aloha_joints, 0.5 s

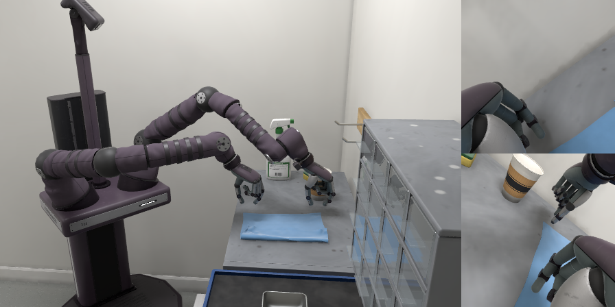R joints -13 80 66 59 88 -60 -153, 569 323 55, 0 0 -100, 71 71 0, 16, tips 15 19 139, 15 65 140, 7 35 79, -9 32 70, -22 32 63. L joints 14 41 -1 74 -58 39 65, 735 506 52, -1 -2 -100, -69 -73 2, 17, tips 15 -18 140, 15 -66 140, 6 -35 80, -9 -33 70, -23 -32 62. Torso joints 505. Camera 1589 -551 726, -74 58 -34, 62 78 -2
[0.251, 0.716, -0.026, 1.283, -1.011, 0.678, 1.141, 0.15, 0.015, -0.018, 0.140, 0.015, -0.066, 0.140, 0.006, -0.035, 0.080, -0.009, -0.033, 0.070, -0.023, -0.032, 0.062, -0.232, 1.391, 1.154, 1.030, 1.542, -1.049, -2.671, 0.14, 0.015, 0.019, 0.139, 0.015, 0.065, 0.140, 0.007, 0.035, 0.079, -0.009, 0.032, 0.070, -0.022, 0.032, 0.063, 0.505]

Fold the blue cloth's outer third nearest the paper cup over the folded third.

[0.220, 0.756, -0.108, 1.343, -1.071, 0.598, 1.278, 0.15, 0.015, -0.018, 0.139, 0.015, -0.066, 0.140, 0.006, -0.035, 0.080, -0.009, -0.032, 0.070, -0.023, -0.032, 0.062, -0.192, 1.422, 1.110, 1.087, 1.496, -0.982, -2.621, 0.15, 0.015, 0.019, 0.139, 0.016, 0.065, 0.140, 0.007, 0.035, 0.080, -0.009, 0.032, 0.070, -0.022, 0.032, 0.063, 0.505]
